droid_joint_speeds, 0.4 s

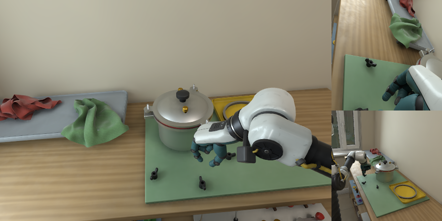R joints -20 16 125 12 -67 5, 339 -271 889, 0 0 -100, 100 8 0, 7, tips 16 31 123, 16 63 124, 6 43 73, -10 40 65, -21 39 58. Torso joints 455. Base. Camera 233 46 1321, 46 -63 -62, -83 -56 -5

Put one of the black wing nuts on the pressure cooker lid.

[-0.48, 0.22, -0.18, -0.22, 0.63, 0.57, 0.79, 0.000, 0.000, 0.000, 0.000, 0.000, 0.000, 0.000, 0.000, 0.000, 0.000, 0.000, 0.000, 0.000, 0.000, 0.000, 0.000, 0.000, 0.000, 0.000]
